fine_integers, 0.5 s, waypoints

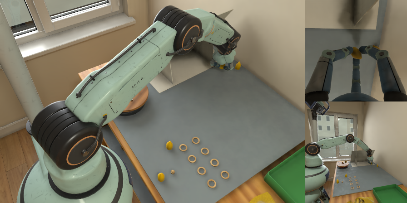R 734 219 74, 37 24 -90, 86 -46 23, 18, tips 0 -16 146, 15 8 146, -15 9 146. Base. Camera 0 -366 844, 33 56 -76, 85 -52 -1
73400,21880,7396,-25799,-16335,-7141,1783,0,-1629,14589,1465,806,14628,-1525,903,14607,0,0,0

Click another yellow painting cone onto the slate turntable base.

61829,23509,9208,-22513,-20414,-5818,313,0,745,13160,-1619,-891,12245,1468,-841,12277,6,5,0
